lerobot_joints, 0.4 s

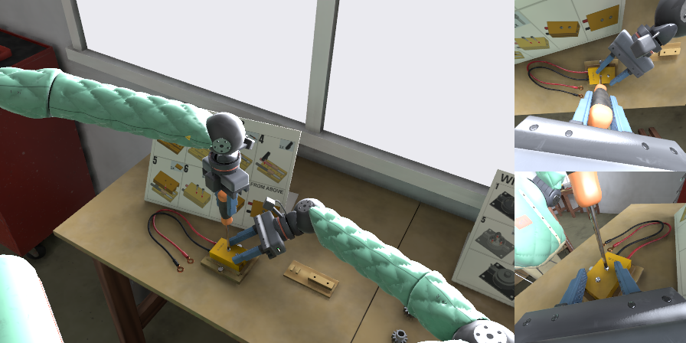R joints -65 114 60 118 164 -64 89, 582 -214 913, -39 83 -40, 91 42 0, 50. L joints 133 9 -106 101 -49 77 45, 586 -194 1064, 0 0 -100, -59 -80 0, 29. Torso joints 457. Base. Camera -182 -423 1858, 74 15 -65, 21 -98 1
{"right_j1.pos": -65.2, "right_j2.pos": 113.5, "right_j3.pos": 59.9, "right_j4.pos": 117.9, "right_j5.pos": 163.8, "right_j6.pos": -64.1, "right_j7.pos": 88.8, "right_grip.pos": 45, "left_j1.pos": 133.1, "left_j2.pos": 8.9, "left_j3.pos": -106.1, "left_j4.pos": 101.2, "left_j5.pos": -49.2, "left_j6.pos": 76.7, "left_j7.pos": 44.7, "left_grip.pos": 26, "t1.pos": 457.2, "forward.pos": 0.0, "left.pos": 0.0, "turn_left.pos": 0.0}

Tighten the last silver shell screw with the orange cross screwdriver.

{"right_j1.pos": -65.1, "right_j2.pos": 113.5, "right_j3.pos": 59.7, "right_j4.pos": 118.0, "right_j5.pos": 163.4, "right_j6.pos": -64.1, "right_j7.pos": 89.0, "right_grip.pos": 45, "left_j1.pos": 123.9, "left_j2.pos": 10.6, "left_j3.pos": -96.4, "left_j4.pos": 101.0, "left_j5.pos": -57.6, "left_j6.pos": 84.7, "left_j7.pos": -6.2, "left_grip.pos": 18, "t1.pos": 457.4, "forward.pos": 0.0, "left.pos": 0.0, "turn_left.pos": 0.0}
